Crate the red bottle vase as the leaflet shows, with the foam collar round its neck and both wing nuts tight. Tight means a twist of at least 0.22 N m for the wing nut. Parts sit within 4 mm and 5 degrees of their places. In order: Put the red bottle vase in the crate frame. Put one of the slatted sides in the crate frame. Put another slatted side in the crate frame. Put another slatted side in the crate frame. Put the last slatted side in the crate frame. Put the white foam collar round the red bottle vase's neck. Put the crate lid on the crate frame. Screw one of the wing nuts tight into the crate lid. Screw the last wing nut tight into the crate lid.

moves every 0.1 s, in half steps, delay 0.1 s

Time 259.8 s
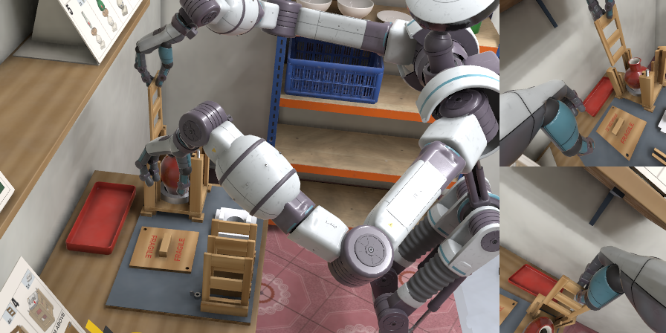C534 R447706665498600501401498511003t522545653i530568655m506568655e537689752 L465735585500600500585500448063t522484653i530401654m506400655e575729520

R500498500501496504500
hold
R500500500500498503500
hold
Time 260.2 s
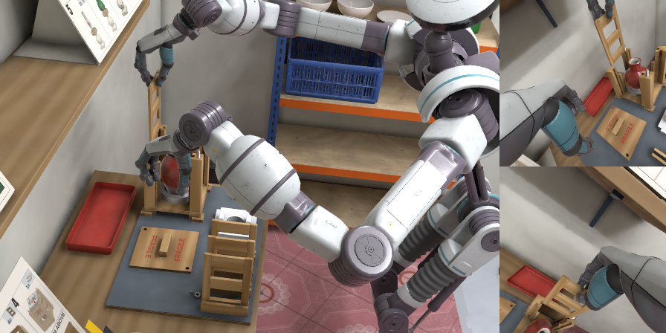C534 R447706665496600501401496509003t522545653i530568655m506568655e537689753 L465735585500600500585500448063t522484653i530401654m506400655e575729520

hold
hold
R500504500
R501508501
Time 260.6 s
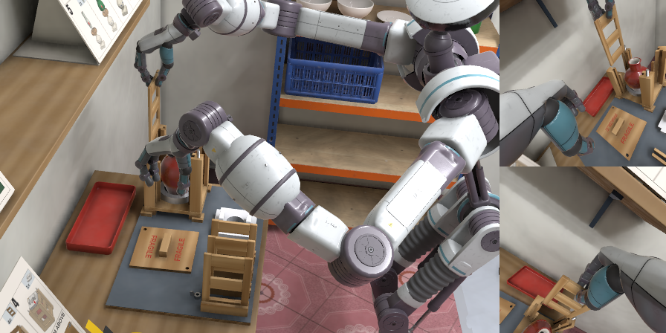C534 R447706665495600501400495509003t522545653i530568655m506568655e538689753 L465735585500600500585500448063t522484653i530401654m506400655e575729520

R501510501
R501508501
R500510500
R500514500
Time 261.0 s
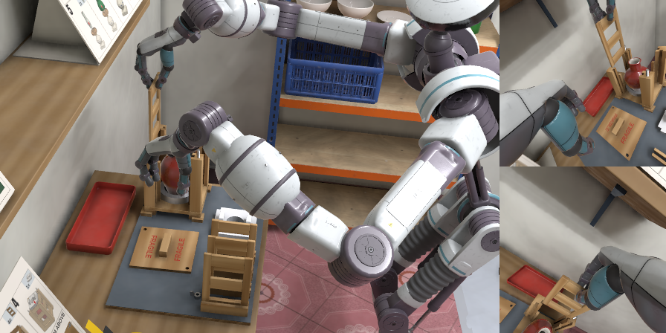C534 R447708665495600501400495509003t522545653i530568655m506568655e538691754 L465735585500600500585500448063t522484653i530401654m506400655e575729520

R500518500
R500518500
hold
R500504500
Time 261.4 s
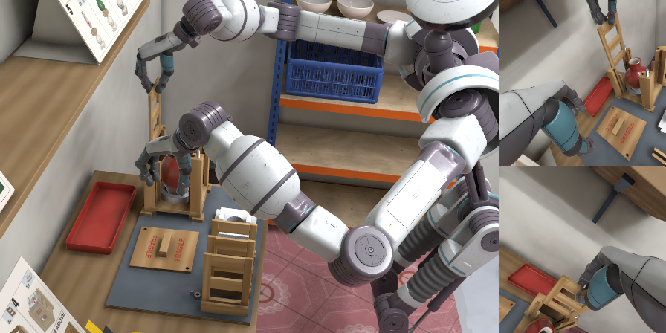C534 R447712665495600501400495509003t522545653i530568655m506568655e538693754 L465735585500600500585500448063t522484653i530401654m506400655e575729520

hold
hold
R500518500
R500540500e503516506
R499566499e504528507
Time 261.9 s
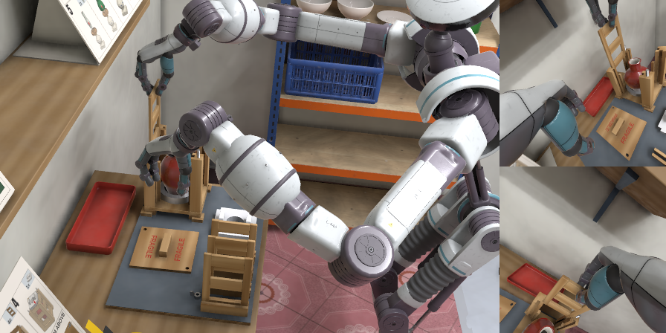C534 R447715665495600501400495509003t522545653i530568655m506568655e538694754 L465735585500600500585500448063t522484653i530401654m506400655e575729520

R499580499e506538506
R501596499e507550507
R501596499e508550509
R503596500e508548509
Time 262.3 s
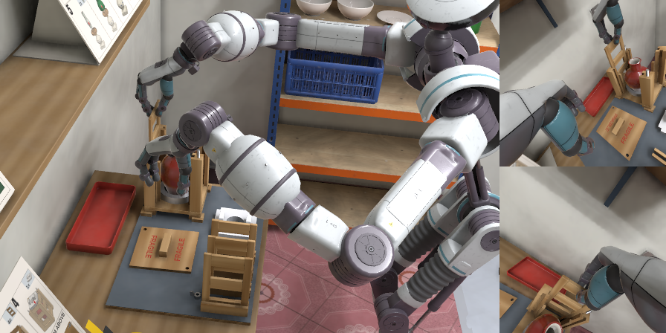C534 R447733665495600501400495509003t522545653i530568655m506568655e539702756 L465735585500600500585500448063t522484653i530401654m506400655e575729520

R503588500e510544507
R504576501e508538506
R503562503
R500544503
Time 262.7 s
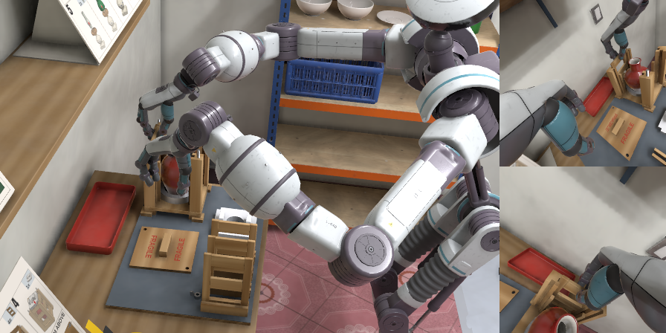C534 R448751665495600501400495509003t521545653i530568655m506568655e541711757 L465735585500600500585500448063t522484653i530401654m506400655e575729520

R499528501t501510497i500493497m500496497
R497512500t500503499i500498499m500498499
Rt500499500i500501500m500501500
hold
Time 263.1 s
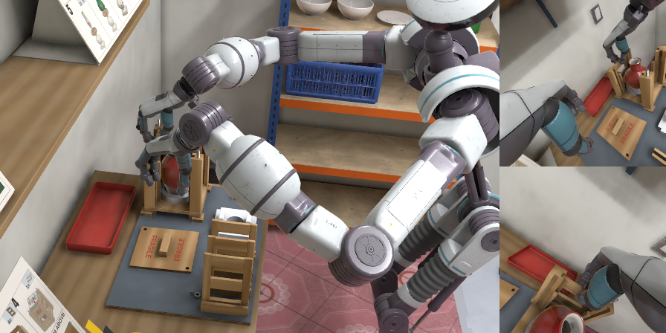C534 R447755665495600501401495509004t521544653i530569655m506569655e542715757 L465735585500600500585500448063t522484653i530401654m506400655e575729520

Ri500501500m500501500
Rt500499500i500501500m500501500
Rt500497500i500503500m500504500
R500500500t500493500i500508500m500508500
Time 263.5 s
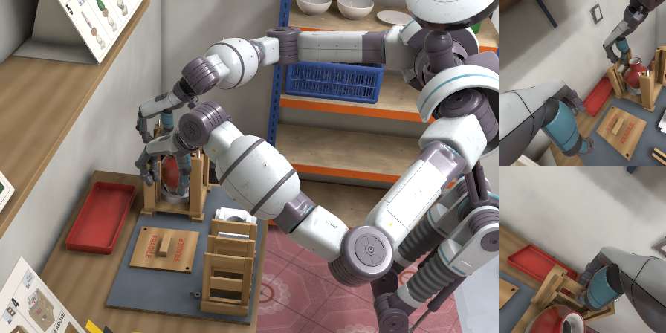C534 R447756665495600501400495509008t521542653i530570655m506570655e542715757 L465735585500600500585500448063t522484653i530401654m506400655e575729520

hold
R500488500t500499500i500502500m500502500 L500488500
R500464500t500498500i500502500m500502500 L501468501
R504446493500490500500t500495500i500505500m500505500 L503446503
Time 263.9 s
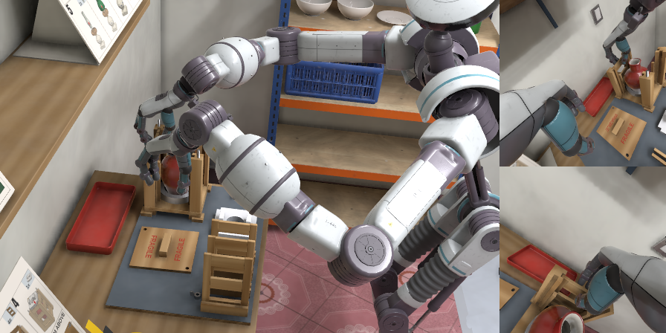C534 R447754665495600501401495509019t521537653i530576655m506577655e542715757 L465733585500600500585500448063t522484653i530401654m506400655e575729520

R514444480501476499500t500495500e497468508 L504432504
R528456466501466499500t500498500e499474507 L504434504
R541474448500464497500e500488503 L503444503
R550490434499462499500e497500494 L500464500
